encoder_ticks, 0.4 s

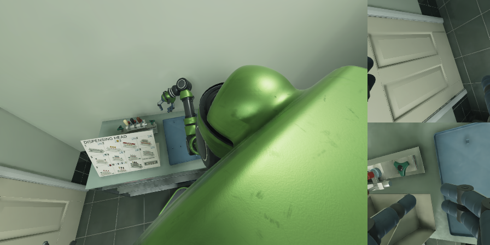R joints 40 17 102 58 -101 118, 532 -431 263, 22 20 -96, -68 -67 -30, 30, tips 0 -24 145, 12 23 147, -12 23 147. L joints 36 -13 114 2 -96 -20, 427 421 110, 68 18 -71, -68 -18 -71, 126, tips 0 75 145, 12 -74 147, -12 -74 147. Torso joints 744. Base. Head -52 55. Camera 77 -58 919, 35 -45 -82, -79 -61 0
2508,2246,3213,2714,897,3386,30,0,-24,145,12,23,147,-12,23,147,2454,1901,3340,2070,958,1816,126,0,75,145,12,-74,147,-12,-74,147,744,0,0,2048,1456,2673

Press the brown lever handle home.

2534,2269,3222,2707,854,3406,83,0,-54,145,12,53,147,-12,53,147,2454,1901,3340,2069,958,1816,126,0,75,145,12,-74,147,-12,-74,147,744,0,0,2048,1457,2673
